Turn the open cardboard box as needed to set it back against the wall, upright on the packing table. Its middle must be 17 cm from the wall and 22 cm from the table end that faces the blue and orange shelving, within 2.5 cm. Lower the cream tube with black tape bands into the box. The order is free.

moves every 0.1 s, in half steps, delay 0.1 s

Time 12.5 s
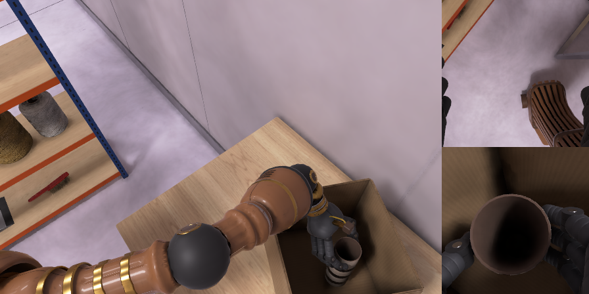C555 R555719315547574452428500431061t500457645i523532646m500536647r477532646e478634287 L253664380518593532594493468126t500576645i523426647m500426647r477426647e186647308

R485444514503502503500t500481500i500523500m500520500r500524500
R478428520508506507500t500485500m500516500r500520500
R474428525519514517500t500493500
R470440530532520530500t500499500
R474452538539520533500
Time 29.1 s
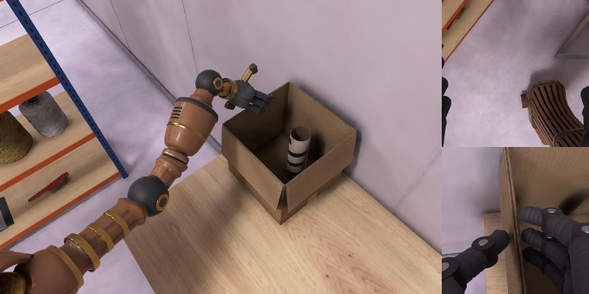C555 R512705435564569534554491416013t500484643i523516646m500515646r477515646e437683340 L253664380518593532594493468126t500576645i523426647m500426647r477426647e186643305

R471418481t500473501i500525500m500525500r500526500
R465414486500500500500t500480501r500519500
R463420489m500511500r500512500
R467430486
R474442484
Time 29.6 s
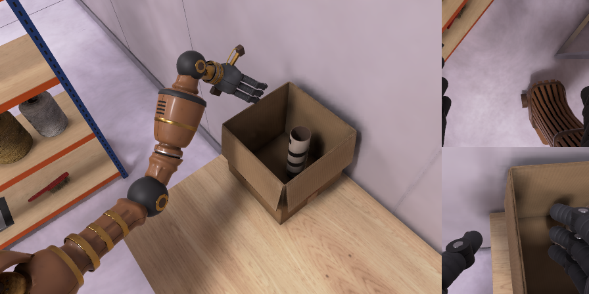C555 R503684431564569535555491417067t500457645i523542646m500542647r477542647e437684340 L253664380518593532594493468126t500576645i523426647m500426647r477426647e186643305

R482458485 Le500466483
R493478491 Le502466484
hold
hold
R499498502
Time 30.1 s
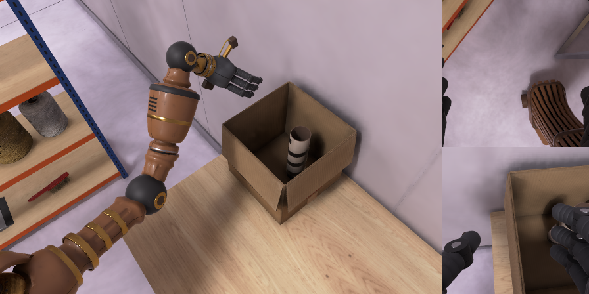C555 R500676428564569534554491416069t500456645i523543646m500543647r477543647e436682341 L253664380518593532594493467126t500576645i523426647m500426647r477426647e186638303

hold
R497498501 Le500538519
hold
hold
hold
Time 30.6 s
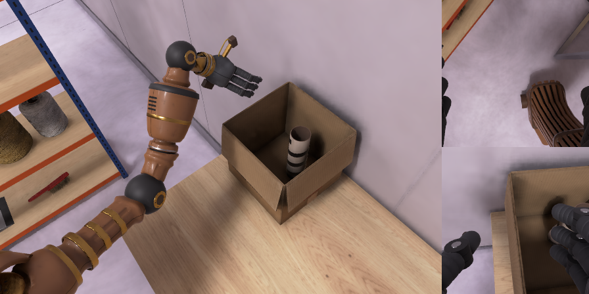C555 R500676429564569534554491416069t500456645i523543646m500543647r477543647e436682342 L253664380518593532594493468126t500576645i523426647m500426647r477426647e186644306

hold
hold
hold
hold
hold
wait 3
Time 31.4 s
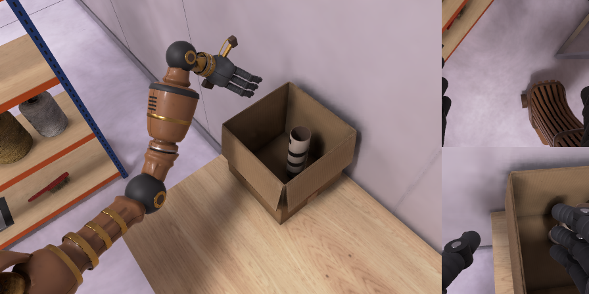C555 R500676429564569534554491416069t500456645i523543646m500543647r477543647e436682342 L253664380518593532594493468126t500576645i523426647m500426647r477426647e186643306

hold
hold
hold
hold
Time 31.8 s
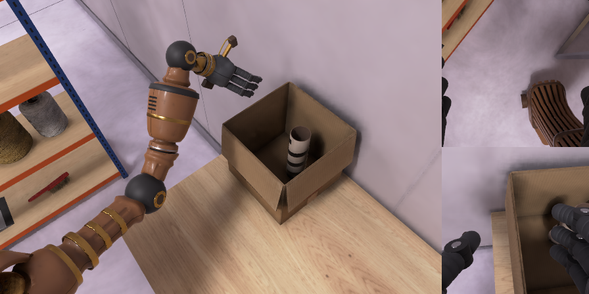C555 R500676429564569534554491417069t500456645i523543646m500543647r477543647e436682342 L253664380518593532594493468126t500576645i523426647m500426647r477426647e186643306

hold
R499498497
R497500501 Le502526513
R499500504
hold
R500498500
hold
R502498494 Le498474487
hold
R501500498
hold
hold
hold
hold
hold
hold
hold
hold
hold
hold
hold
hold
hold
hold
hold
hold
hold
hold
L499498497
R499498497
R501500498 Le500462481
hold
R503500499
hold
L500500500
hold
L499500497e499544521
hold
hold
R499498502
hold
hold
hold
hold
hold
hold
hold
hold
hold
hold
hold
hold
hold
R501498496
hold
Le502522513
L499500502
R497500503
hold
hold
hold
Le498474487
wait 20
L499498497
R501498498
R503500499 Le500462481
hold
hold
hold
hold
Le500540519
hold
hold
hold
hold
hold
hold
L500500500
hold
hold
hold
hold
hold
hold
hold
hold
hold
hold
hold
R501498498
hold
Le501526515
hold
hold
hold
R499498496
hold
R501498496 Le498476487
hold
R501500498
done
